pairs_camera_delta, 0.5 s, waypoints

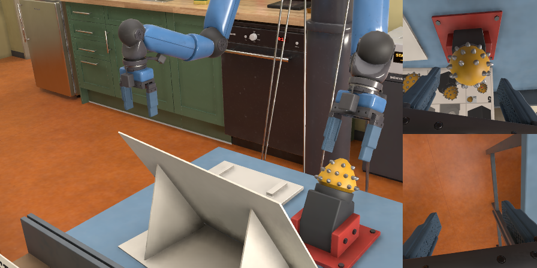R -179 -76 1496, 6 91 40, 75 22 -62, 94. L 305 34 1075, -28 96 1, 57 17 -80, 87. Camera 1449, -6 -91 -40

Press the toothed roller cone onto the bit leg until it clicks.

R: position x=+0 y=+0 z=+0 | L: position x=+1 y=-3 z=+0 grip=-73
